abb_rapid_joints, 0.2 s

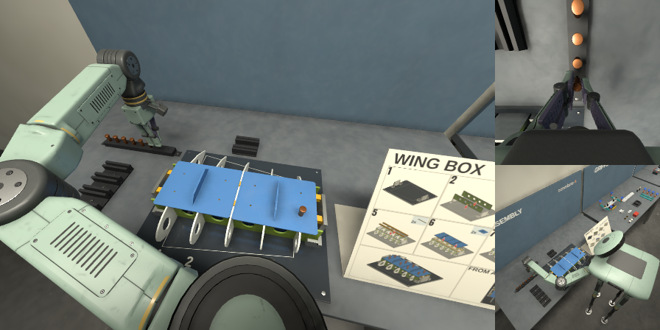R joints -71 101 85 75 81 97 96, 735 319 49, 0 0 -100, 98 -20 0, 12. Torso joints 605. Base. Head 0 49. Camera 234 0 482, 66 0 -75, 0 -100 0
MoveAbsJ [-70.6,100.5,85.0,75.4,80.8,97.4,95.6], vmax, fine, tool0;
g_MoveTo 12.5;
Set_torso [605.2];
Set_base [0.0,0.0,0.0];
Set_head [-0.1,48.6];

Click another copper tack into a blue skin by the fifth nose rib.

MoveAbsJ [-69.8,103.4,83.1,73.2,78.9,100.3,96.3], vmax, fine, tool0;
g_MoveTo 0.0;
Set_base [0.1,-0.1,0.0];
